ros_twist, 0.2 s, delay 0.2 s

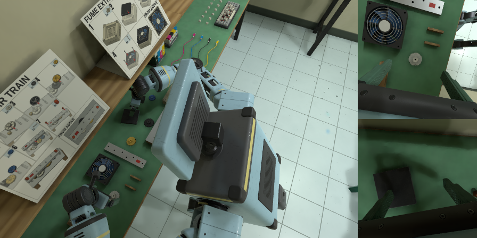R 609 -261 835, 34 6 -94, 17 -99 0, 110. L 520 242 932, -4 -26 -97, -98 17 0, 110. Base. Camera 175 308 1892, 13 -46 -88, -96 -27 0

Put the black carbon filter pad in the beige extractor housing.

right_twist: {linear: {x: 0.006, y: 0.025, z: 0.000}, angular: {x: 0.00, y: 0.00, z: 0.00}}
right_gripper: {position: 0.110}
left_twist: {linear: {x: 0.000, y: 0.000, z: 0.000}, angular: {x: 0.00, y: 0.00, z: 0.00}}
left_gripper: {position: 0.110}
cmd_vel: {linear: {x: 0.000, y: 0.000}, angular: {z: 0.00}}
